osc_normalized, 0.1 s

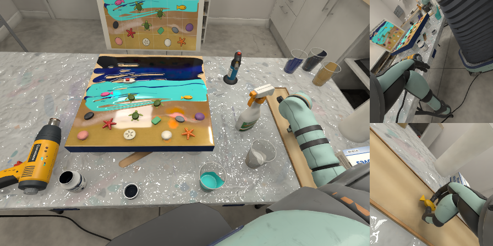R 256 -617 18, -2 -4 -100, -41 -91 5, 6, tips 15 25 90, 15 51 92, 5 36 57. L 270 518 101, -7 -3 -100, -41 91 0, 81, tips 13 16 100, 18 -95 101, 3 -95 102. Base. Head -25 50. Camera 117 -32 611, 49 -27 -83, -42 -91 5

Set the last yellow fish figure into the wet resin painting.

[0.003, -0.022, 0.033, -0.007, -0.011, 0.035, 0.92, 0.000, 0.000, 0.000, 0.000, 0.000, 0.000, 0.000, 0.000, 0.000, 0.000, 0.000, 0.000, 0.000, 0.000, 0.000, -1.00, 0.000, 0.000, 0.000, 0.000, 0.000, 0.000, 0.000, 0.000, 0.000, 0.000, 0.000, 0.000, 0.000, 0.000]
